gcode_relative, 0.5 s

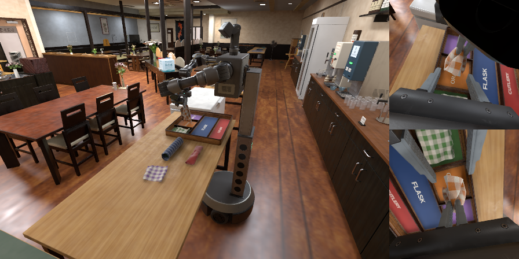R 492 -112 225, 1 0 -100, 100 1 1, 9. L 501 -39 223, 0 -67 -74, -100 -1 0, 61. Base. Camera -236 1506 841, 32 -83 -45, -93 -37 0

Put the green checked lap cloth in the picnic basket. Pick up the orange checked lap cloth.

T1 G91 G1 X0.0 Y0.0 Z0.0 A0.0 B0.0 C0.0 S6.5
T2 G91 G1 X-0.9 Y-17.8 Z-18.8
